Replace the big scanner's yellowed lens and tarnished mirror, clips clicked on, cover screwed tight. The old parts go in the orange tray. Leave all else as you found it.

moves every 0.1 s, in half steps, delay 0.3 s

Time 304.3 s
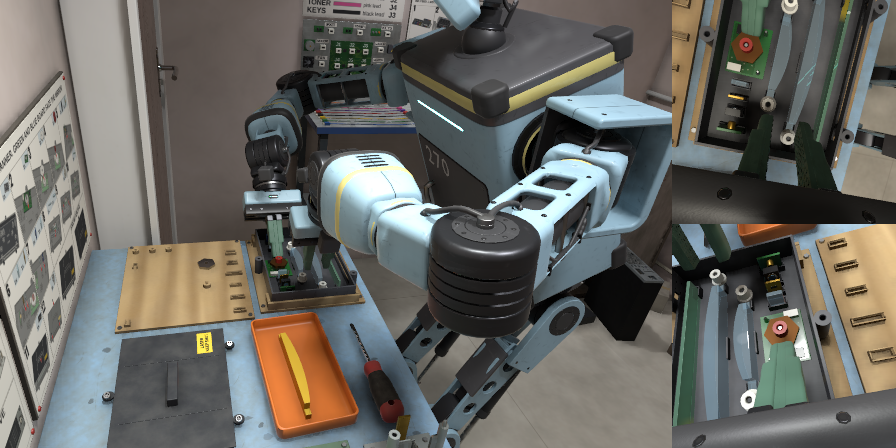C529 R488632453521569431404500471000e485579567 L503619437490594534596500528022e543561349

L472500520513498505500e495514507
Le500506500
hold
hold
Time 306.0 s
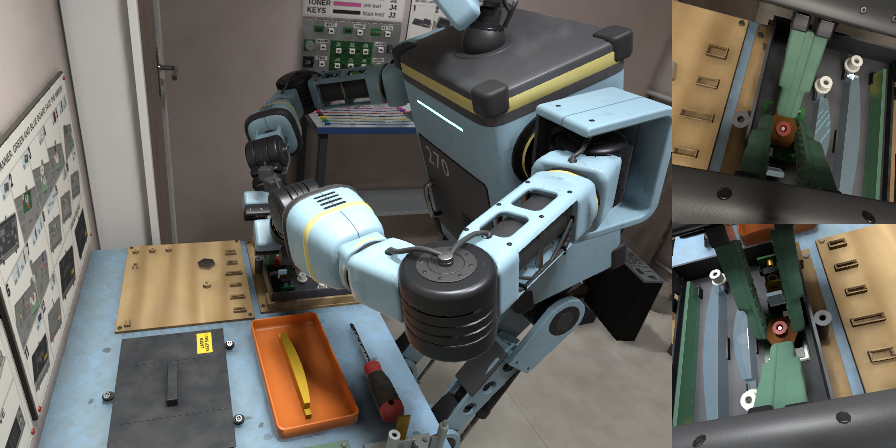C529 R488631453521569431404500471000e485579567 L487627450484581556596500527016e539574355

hold
L500492500
L500480500
L500464500
L500462500
L498474500
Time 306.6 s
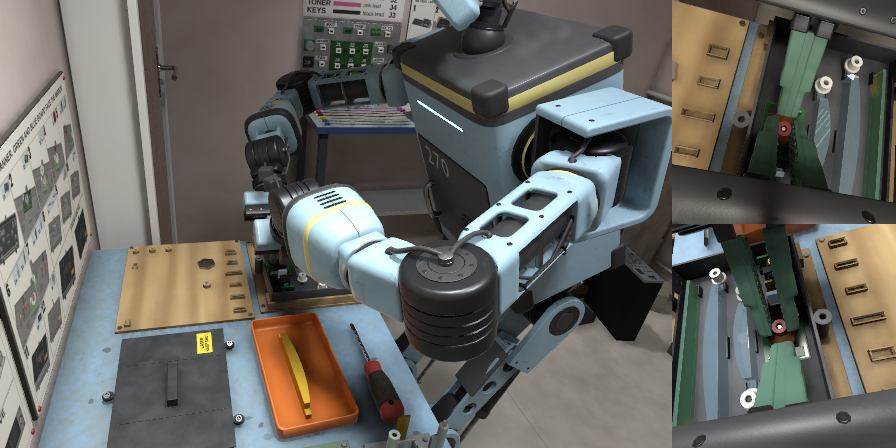C529 R488632453521569431404500471000e485580567 L487626450484581556596500527012e539574354

hold
L500500500
hold
hold
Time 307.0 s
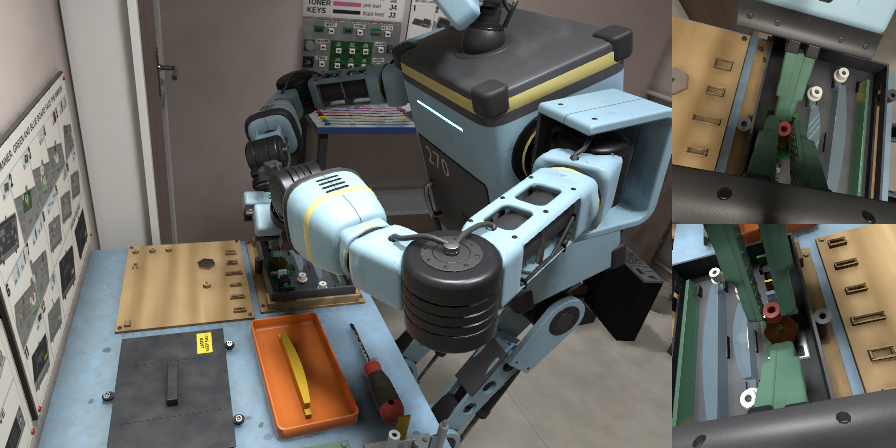C529 R488632453521569431404500471000e485579567 L487620450484581556596500527012e539571354

hold
R500496500500500500540 L515498476e520492479
R500484502502502500500 L530496451e543488460
R501462504507510496500 L543492432502500500500e564490446
R501452506515518493500 L551492424e578490443
R505466503524532487500 L552492426
R508484498531544483500e486490470 L546492429
